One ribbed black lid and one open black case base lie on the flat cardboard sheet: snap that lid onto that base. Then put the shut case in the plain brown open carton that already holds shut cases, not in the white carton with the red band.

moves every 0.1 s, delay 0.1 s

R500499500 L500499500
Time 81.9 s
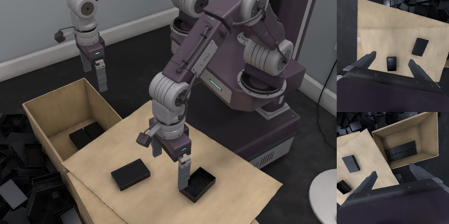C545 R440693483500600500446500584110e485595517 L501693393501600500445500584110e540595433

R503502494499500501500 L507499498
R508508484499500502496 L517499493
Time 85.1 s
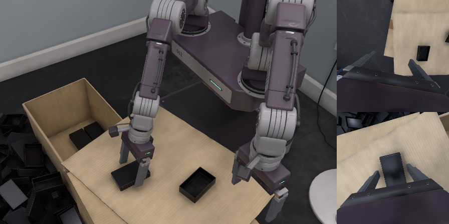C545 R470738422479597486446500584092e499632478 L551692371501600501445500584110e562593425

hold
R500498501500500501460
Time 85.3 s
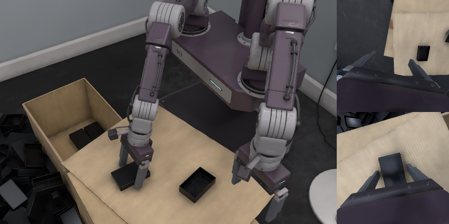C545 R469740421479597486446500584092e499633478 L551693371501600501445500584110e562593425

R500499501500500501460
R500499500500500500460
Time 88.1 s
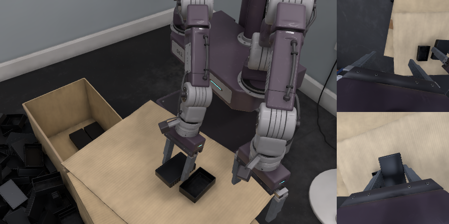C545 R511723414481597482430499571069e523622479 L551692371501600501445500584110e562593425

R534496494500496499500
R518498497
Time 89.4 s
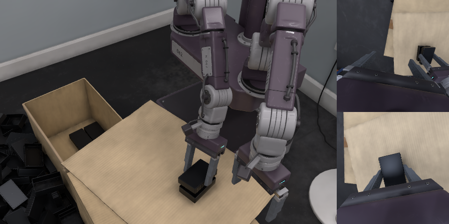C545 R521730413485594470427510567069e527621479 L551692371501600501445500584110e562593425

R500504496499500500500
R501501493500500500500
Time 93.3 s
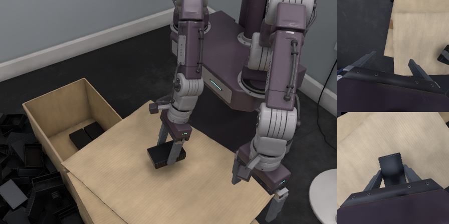C545 R493728438477597491466501594069e513612484 L551692371501600501445500584110e562593425

R459500536501519501500
R458502536501520501500
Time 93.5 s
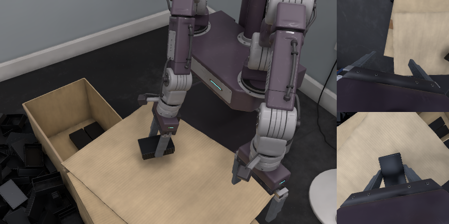C545 R485728445475597494479500598069e509611486 L551692371501600501445500584110e562593425

R458502536500520501500
R458500537500519501500
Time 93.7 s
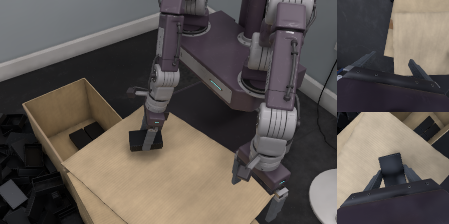C545 R478729451475597497490500599069e506610487 L551692371501600501445500584110e562593425

R458498538501519501500
R458498538501519501500
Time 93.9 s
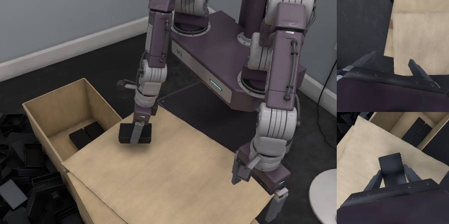C545 R469729459475597500504501600069e500609489 L551692371501600501445500584110e562593425

R457497537500519501500
R458497536500520501500
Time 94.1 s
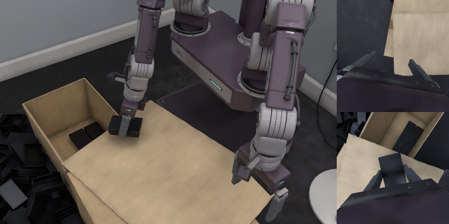C545 R458728469475597505521500598069e491608494 L551693371501600501445500584110e562593425

R459497535501520501500
R459499535501519501500
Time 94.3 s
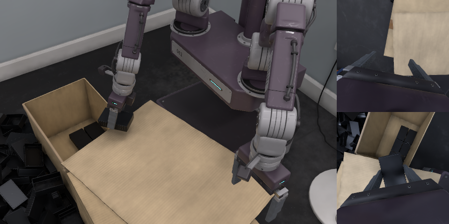C545 R449728476476597509535500594069e486608498 L551692371501600501445500584110e562593425

R459500535500519501500
R461499535500519501500
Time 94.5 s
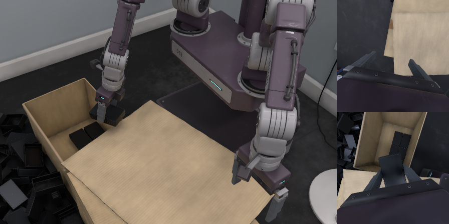C545 R441728483478597512548500588069e480609501 L551693371501600501445500584110e562593425

R462498535501519501500
R462501537501519501500
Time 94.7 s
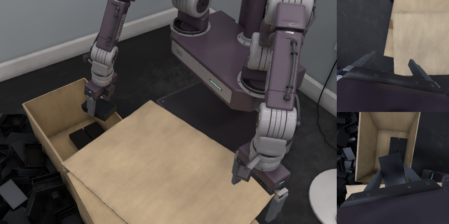C545 R433728491480597515560500580069e475611505 L551692371501600501445500584110e562593425

R462508537500519501500
R464521533500517501500
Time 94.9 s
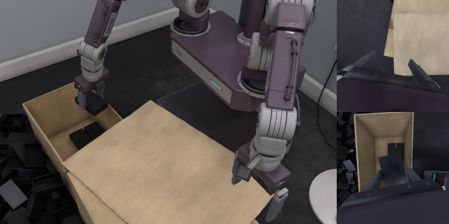C545 R427729497482597517568500573069e472612507 L551692371501600501445500584110e562593425

R468533526501514501500
R479544518501508501500
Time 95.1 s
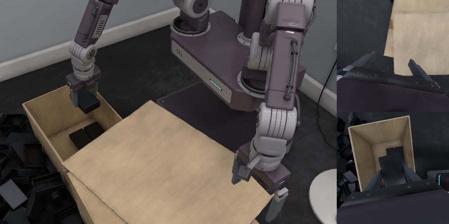C545 R420734503484597519576500565069e466617510 L551692371501600501445500584110e562593425

R490550510500504501500
R496555503
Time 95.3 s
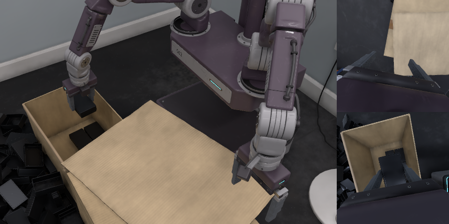C545 R416744507485597521580499560069e461626511 L551692371501600501445500584110e562593425

R498557498
R500558497
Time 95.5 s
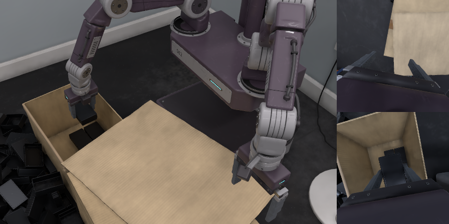C545 R416756507486597521580499559069e458635510 L551692371501600501445500584110e562593425

R500557497
R500555498
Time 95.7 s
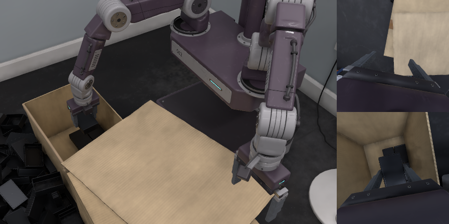C545 R416771507486597522580499559069e457653509 L551692371501600501445500584110e562593425

R500553500
R500544500
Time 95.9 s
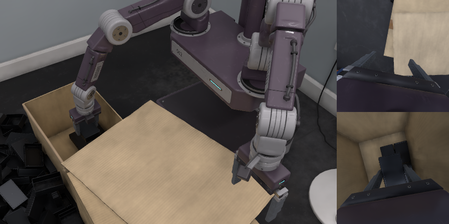C545 R416780507486597522580499559069e457659509 L551692371501600501445500584110e562593425

R499532500
R499517500
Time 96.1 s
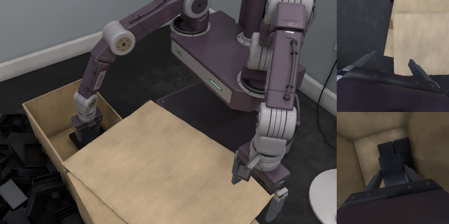C545 R416789507485597521580499560069e458670510 L551692371501600501445500584110e562593425

hold
hold
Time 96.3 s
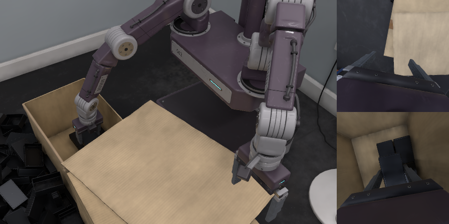C545 R416792507485597521580500560069e460675511 L551692371501600501445500584110e562593425

hold
R500501499 L500502501
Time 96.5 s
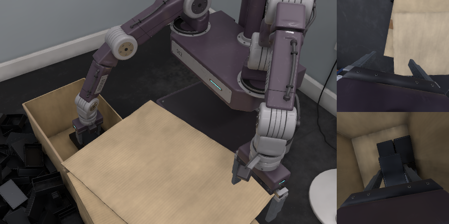C545 R415791507485597521580500560069e460675511 L551692371501600501445500584110e562593425

R500508499e500509500 L500508501e500509500
R500517500e500517500 L500516501e500518500
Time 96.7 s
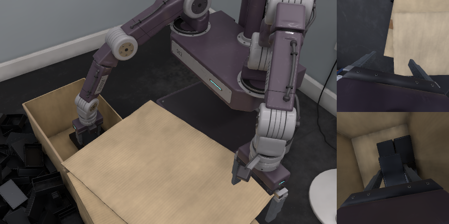C545 R415792507485597521580500560069e460675511 L551693371501600501445500584110e562593425

R500522501e500522500 L500521500e500523500
R499520500e499520500 L500520500e500522500
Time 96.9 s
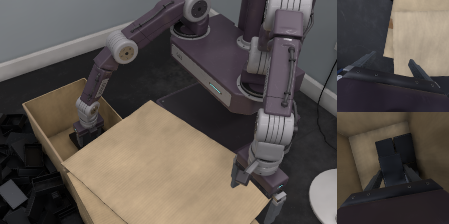C545 R415798507485597521580500560069e460682511 L551699371501600501445500584110e562599425

R500515500e499515500 L501515501e500517501
L501506501
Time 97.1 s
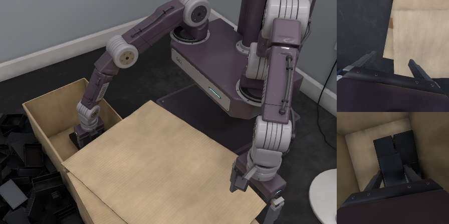C545 R415801507485597521580500560069e460684511 L551702371501600501445500584110e562601425

hold
R501503500
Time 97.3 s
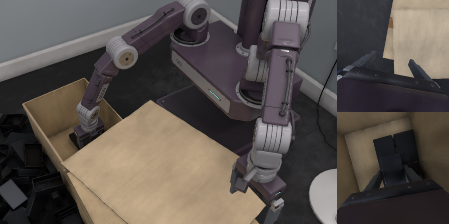C545 R415801507485597521580500560069e460685511 L551703371501600501445500584110e562603425

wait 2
R500500500
hold
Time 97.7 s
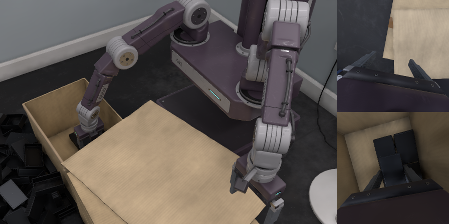C545 R415801507484597521580500560069e460685511 L551703371501600501445500584110e562603425

L500499500
hold
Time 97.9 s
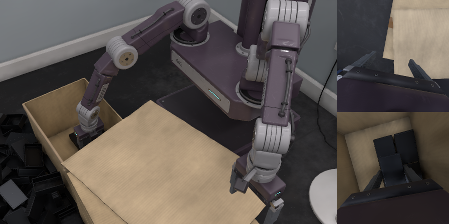C545 R415801507485597521580500560069e460685511 L551703371501600501445500584110e562603425

R500499500
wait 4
R500500500500500500519
hold
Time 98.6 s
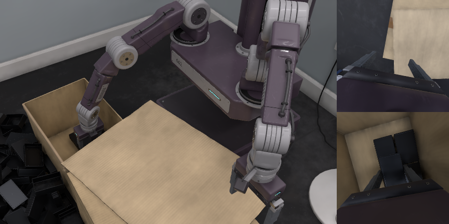C545 R415801507485597521580500560069e460685511 L551703371501600501445500584110e562603425

hold
R500499500
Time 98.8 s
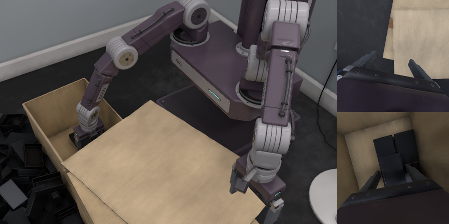C545 R415801507485597521580500560088e460685511 L551703371501600501445500584110e562603425

R501493500
R501481501
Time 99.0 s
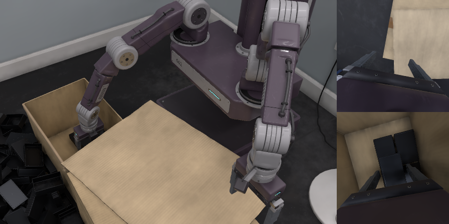C545 R415801507485597521580500560088e459684511 L551703371501600501445500584110e562603425

R501466501
R500452502
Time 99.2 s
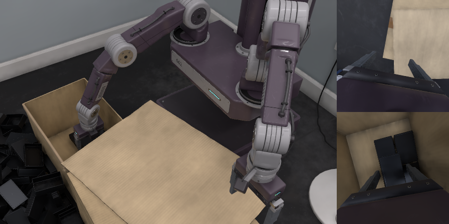C545 R415798507484597521580500560088e459680510 L551703371501600501445500584110e562603425

R500444501
R499442501
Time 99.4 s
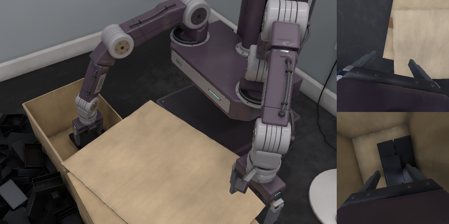C545 R415785507484597520580501560088e456663509 L551703371501600501445500584110e562603425

R499443500
R500443500
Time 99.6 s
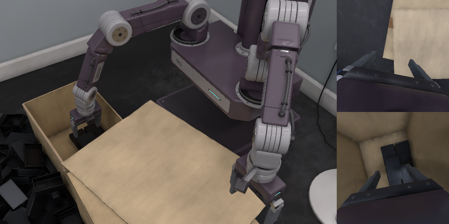C545 R415773507484597520580501560088e457651510 L551703371501600501445500584110e562603425

R501442499
R501443499
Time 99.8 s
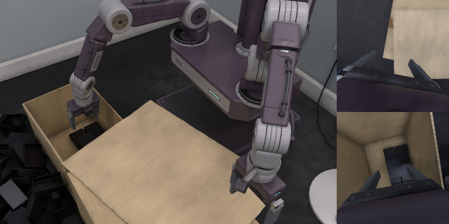C545 R415764507484597520580501560088e458646510 L551703371501600501445500584110e562603425

R501449499
R500458500
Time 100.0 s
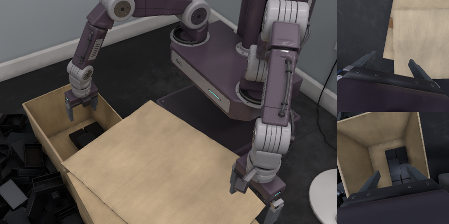C545 R415749506484597520580501560088e462633512 L551703371501600501445500584110e562603425

R499471501
R499486501
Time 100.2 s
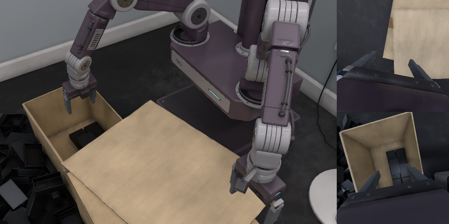C545 R415743506484597521580500560088e463630513 L551703371501600501445500584110e562603425

hold
hold
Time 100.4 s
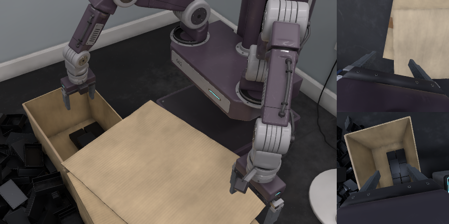C545 R415739506484597521580500560088e464628513 L551703371501600501445500584110e562603425

hold
hold
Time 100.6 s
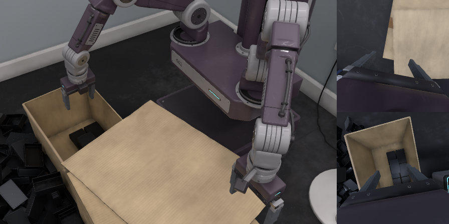C545 R415739506485597521580500560088e464628513 L551703371501600501445500584110e562603425

hold
hold
